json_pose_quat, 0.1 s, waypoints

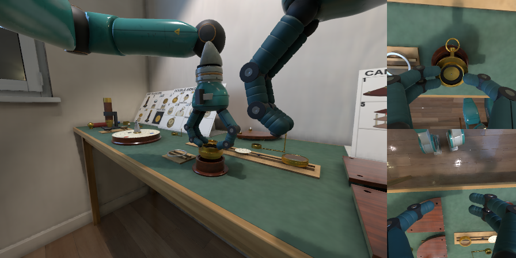R 317 20 133, 0 0 -100, 15 99 0, 57, tips 0 -38 136, 12 37 137, -12 37 137. L 466 199 54, 2 -4 -100, -16 -99 4, 34, tips 0 27 130, 12 -24 130, -12 -24 131. Base. Camera 169 51 154, 82 54 -17, 55 -83 0
{"right": {"position": [0.317, 0.020, 0.133], "rotation": [0.001, -0.076, -0.997, -0.002], "gripper": 0.057, "thumb": [0.000, -0.038, 0.136], "index": [0.012, 0.037, 0.137], "middle": [-0.012, 0.037, 0.137]}, "left": {"position": [0.466, 0.199, 0.054], "rotation": [0.019, 0.997, -0.078, 0.009], "gripper": 0.034, "thumb": [0.000, 0.027, 0.130], "index": [0.012, -0.024, 0.130], "middle": [-0.012, -0.024, 0.131]}, "base": [0.000, 0.000, 0.000]}

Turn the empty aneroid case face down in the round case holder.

{"right": {"index": [0.012, 0.036, 0.137], "middle": [-0.012, 0.036, 0.137]}, "left": {"position": [0.466, 0.200, 0.036], "rotation": [0.032, 0.996, -0.078, 0.014], "gripper": 0.020, "thumb": [0.000, 0.013, 0.123], "index": [0.012, -0.012, 0.125], "middle": [-0.012, -0.014, 0.126]}, "base": [-0.001, 0.000, 0.000]}
